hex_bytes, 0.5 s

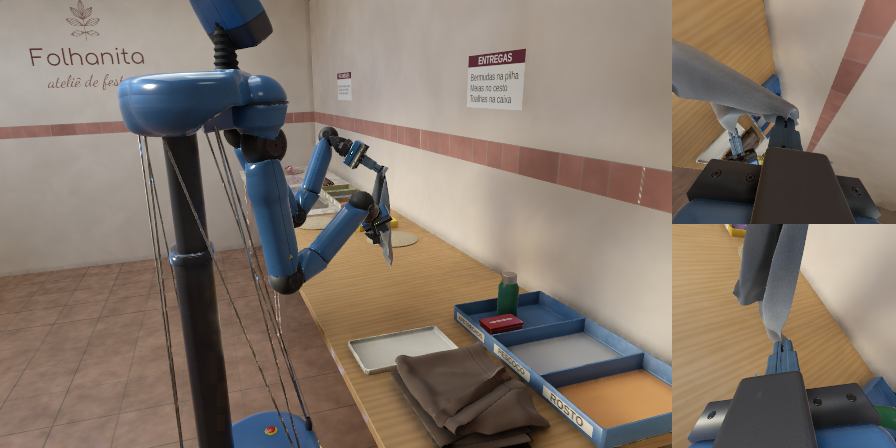R 146 463 1550, 36 56 74, 89 -45 -9, 2. L 142 291 1721, 79 51 -33, 51 -85 -10, 2. Base. Camera 720, -1 28 96, 100 4 0

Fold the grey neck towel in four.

7EF8DE72B76F6386BCFF186C7107D888F9CF48BFFF800800800
